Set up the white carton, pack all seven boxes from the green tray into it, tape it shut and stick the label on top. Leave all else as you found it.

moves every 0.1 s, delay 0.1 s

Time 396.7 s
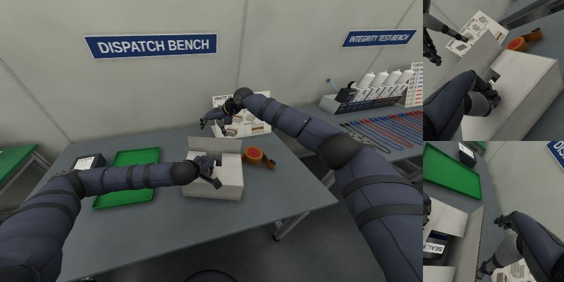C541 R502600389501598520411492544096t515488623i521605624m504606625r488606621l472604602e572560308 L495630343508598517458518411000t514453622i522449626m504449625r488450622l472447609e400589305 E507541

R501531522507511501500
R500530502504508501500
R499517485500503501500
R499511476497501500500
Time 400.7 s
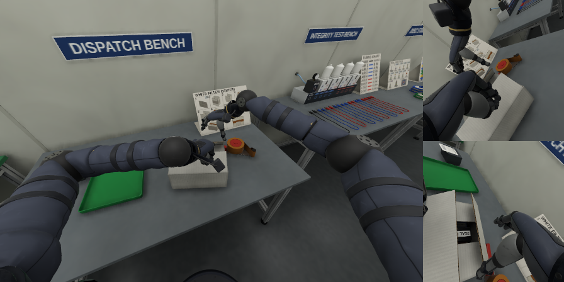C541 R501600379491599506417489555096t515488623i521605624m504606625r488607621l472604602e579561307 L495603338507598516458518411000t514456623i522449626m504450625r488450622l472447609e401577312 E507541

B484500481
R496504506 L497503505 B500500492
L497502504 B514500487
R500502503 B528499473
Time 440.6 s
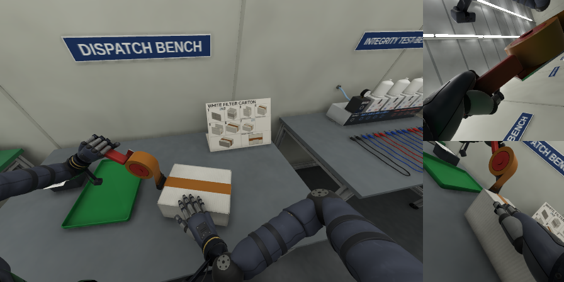C542 R482646297480592534452460578029t555604574i527643597m504653601r482645598l460623585e577600293 L407590356559475577444555561000t536439603i520465573m506466571r491470567l480471565e368564276 E507541

L513503498
L511502499
Rr501494506 L510503500
L507508500t499498499
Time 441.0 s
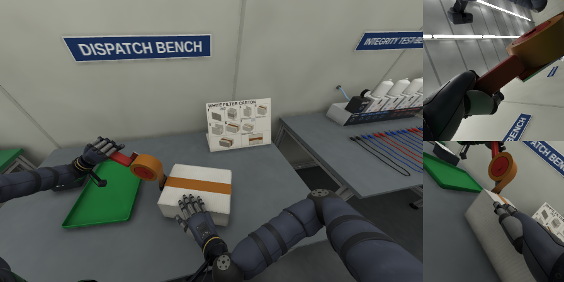C542 R482646297480592534452460578029t555604574i527643597m504653602r482644598l460623585e578600294 L411591356559476577443555561000t536440604i520466573m506467571r491470567l480470565e368564276 E507541

L505513500
L502515501
L503513501
L504507501499500497500
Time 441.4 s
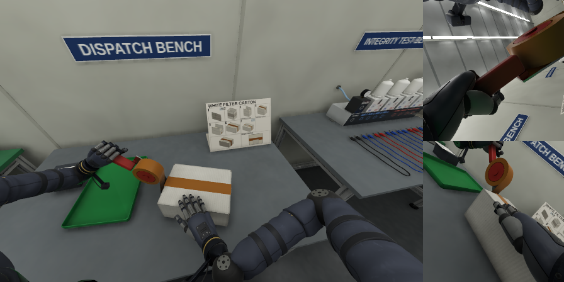C542 R482646297480592534452460578029t555604574i527643597m504654602r482644598l460623585e578600293 L412597355559476577443555561000t536440604i520466572m506467571r491470567l480470565e370566279 E507541

Ri500495506 L508500500500500500500
L517489498500500506500t499497499m499490486r498488482
L525479497501500512500
Rr501495506 L530476496501500515500
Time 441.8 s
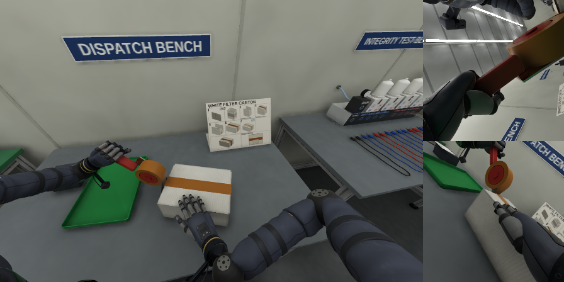C542 R482646297480592534452460578029t555604574i527644597m504654602r482645598l460623585e578600293 L418594355562482577436545562000t536440604i520466572m506467571r491470567l480470565e367562274 E507541

Ri500495505 L532478495501500515500
L534480495501500515500
Rr501495505 L532484496501501514500i500489481
Ri500495506m501487513r501494506 L520491498500501507500
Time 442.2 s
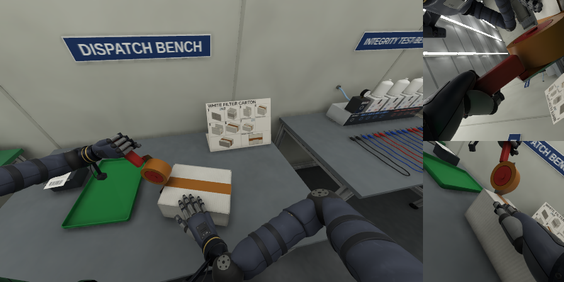C542 R482646297480592534452460578030t555604574i527644597m504654601r482645598l460623585e578600294 L432586353565495576427524564000t536440604i519466572m506467571r491470567l480470565e363558265 E507541

Rr501495505 L504497500m498490487
Rr501494506 L482500503498500496500i501489482
Ri501495505 L463499506498500494500
Ri500496504m501487513 L456493508498500494500
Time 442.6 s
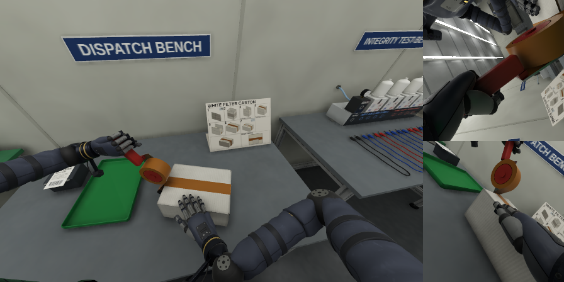C542 R482646297480592534452460578030t555604574i527644597m504654601r482645597l460623585e577600293 L425585353565496576427524564000t536440604i519466573m505466571r491470567l480470565e363558264 E507541

Ri500495505 L462489507498500495500
L479492504
Ri500495506 L494497502m500491487
Rm501487512
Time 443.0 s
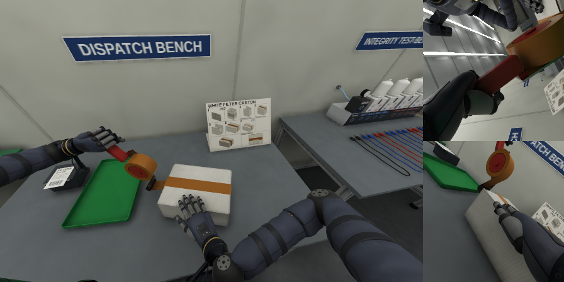C542 R482646297480592534452460578030t555604574i527644597m504654602r482645597l460623585e578600293 L415582355565494576428528564000t536440604i519466573m505466571r491470567l480470565e363558264 E507541

Ri500494506r501495506 L500500501r497488482l496490482
Ri500495505
Rm501487513 L500500501499500498500
Ri500495505r501495505 L499500501
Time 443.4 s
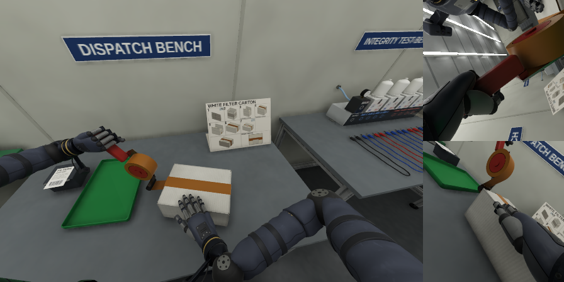C542 R482646297480592534452460578030t555604574i527644597m504654601r482645598l460623585e578600293 L415582355565493576428528564000t536440604i519466573m505466571r491470567l480471565e363558264 E507541

L498501502
Ll497489482
Ri500494506
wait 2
Ri500494507 L496509501498499493500m499491486e502500509
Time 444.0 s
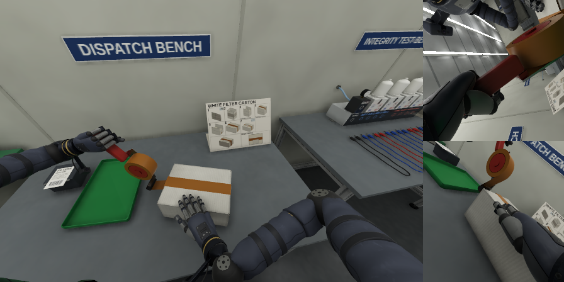C542 R482646297480592534452460578030t555604574i527643596m504654602r482645597l460623585e577600293 L415582355565493576428529564000t536440604i519466573m505466571r491470567l480470565e363558265 E507541

Rm501487512 L491518501497499486500
L490522502496499484500i501489483
Rm501486512 L491522503496499484500
Ri500494506 L490521502496498484500l498489481
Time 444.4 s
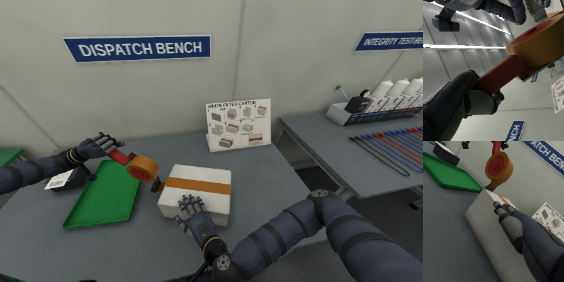C542 R482647297480592534452460578029t555604574i527643597m504654602r482645598l460623585e577600293 L411590356562484577434544561000t536440604i519466573m505466571r491470567l480470565e366562273 E507541

L492520502496498484500
Rm501485514 L502514500497499489500
L511507499499500494500i502489483
L513501499
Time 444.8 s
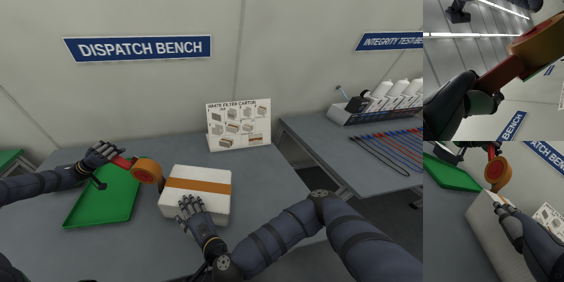C542 R482647297480592534452460578029t555604574i527643597m504653602r482645598l460623585e578600293 L410597356557477579442557559000t536440604i519466573m505466571r491470567l480470565e369567278 E507541

L512499499499500499500l497490481
L510498499499500499500t498494497m500490486
L510497499499500500500t498493496
L515490499499500503500t498492496
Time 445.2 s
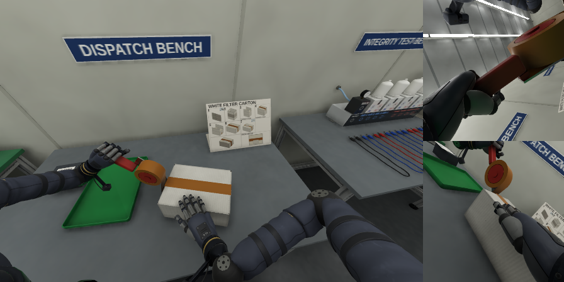C542 R482647297480592534452460578029t555604574i527643597m504653602r482645598l460623585e578600293 L413597355558478579441555559000t536440604i520466573m506466571r491470567l480470565e369566276 E507541

Ri500495506m502485514 L522484498500500507500t498492496
L528480496501500511500t497493497i501489483
L532479495501500513500
Rr501496505 L533481495501500513500t497492496
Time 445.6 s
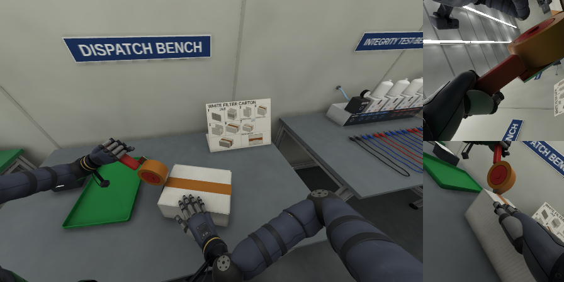C542 R482647297480592534452460578029t555604574i527644597m504653602r482645598l460623585e578600293 L423591354561487578431541560000t535439604i520466573m506466571r491470567l480470565e364560268 E507541

Ri500495505 L531485496500501511500
Ri500496505 L521492498500501505500t497491495
Ri500495505m502485515 L507497500
Ri500496504 L485499503497500494500t497490494
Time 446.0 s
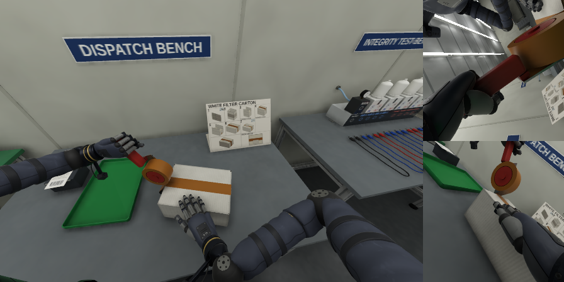C542 R482647297480592534452460578030t555604574i527644597m504654601r482645598l460623585e578600293 L432586353563496578425525562000t535439604i519466573m506466571r491470567l480470565e363558264 E507541

Ri500495505 L466498506t497489494
L459493507498499493500t498489493
L463488506499500493500t498489492
Ri500495506m501485514r501495504 L478492504t497488492
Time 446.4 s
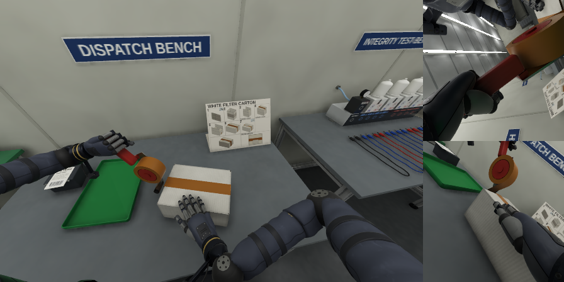C542 R482647297480592534452460578030t555604574i527644597m505654602r483645598l460623585e578600293 L419583354563493578427531561000t535437603i519465573m506466571r491470567l480470565e363559263 E507541

L493498502t497488492
Rm501485514r501496504
Ri500494505r501495505 L500500501499499498500m499491487
Ri499494506m501486513 L499500501t497488492
